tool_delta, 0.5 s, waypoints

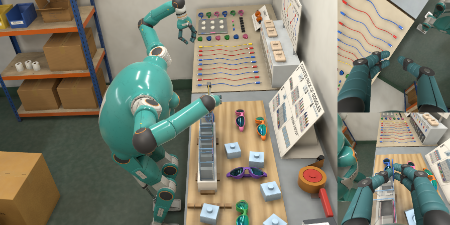R 97 977 1356, 16 52 84, 99 -8 -14, 0, tips 0 -8 145, 12 6 146, -12 4 146. L 18 952 1926, 18 98 -1, -90 16 -41, 16, tips 0 17 145, 12 -16 146, -12 -16 147. Base. Camera 1220, -6 60 79, 99 11 0

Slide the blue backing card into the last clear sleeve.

R464496522500500500500t500510495i500492496m500491496 L500500500500501501499t500500500i500501500m500500500
